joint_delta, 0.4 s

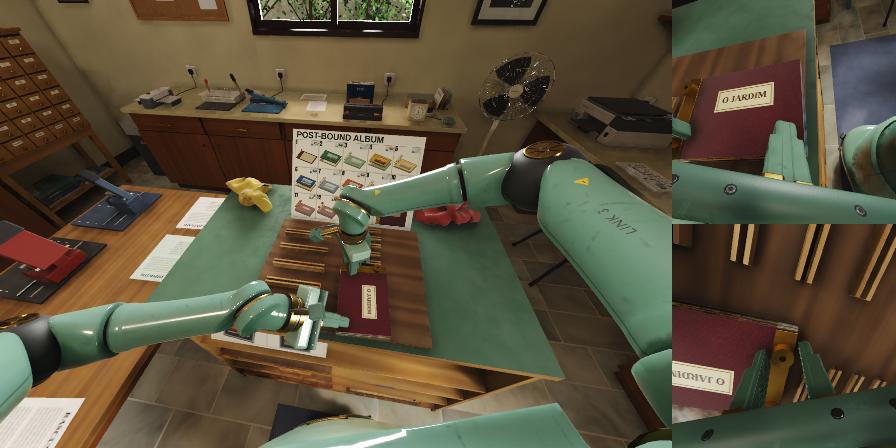R joints 93 19 -116 89 -111 74 -54, 464 -89 56, 0 0 -100, 97 23 0, 32. L joints 55 34 -92 116 -136 39 -50, 316 -47 56, 4 -77 -64, -84 32 -44, 0. Torso joints 407. Base. Head -7 46. Camera 124 -10 570, 69 -8 -72, -12 -99 0

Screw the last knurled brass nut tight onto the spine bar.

R500500501498500501502468 L500498497496500504499500 B500500500 E500500
